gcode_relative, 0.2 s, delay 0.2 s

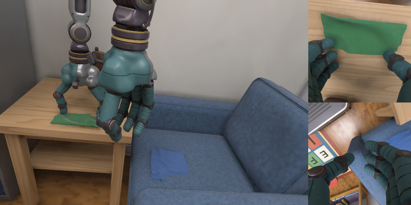R 503 239 790, 1 0 -100, 49 87 1, 26, tips 0 -29 232, 37 26 235, 0 26 234, -37 26 235. L 302 562 628, 1 -1 -100, -100 -8 -1, 127, tips 0 80 232, 37 -77 234, 0 -75 235, -37 -75 235. Camera 517 -210 1128, 12 87 -47, 99 -5 15

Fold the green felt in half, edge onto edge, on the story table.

T1 G91 G1 X-0.1 Y0.1 Z0.0 A0.0 B0.0 C0.0 S26.2
T2 G91 G1 X-1.5 Y-1.2 Z-0.8 A0.0 B-0.1 C0.7 S133.5
T2 M100 (thumb) 0.0 1.8 -0.1
T2 M100 (index) 0.0 -1.2 0.0
T2 M100 (middle) 0.0 -2.3 0.0
T2 M100 (ring) 0.0 -2.3 0.0
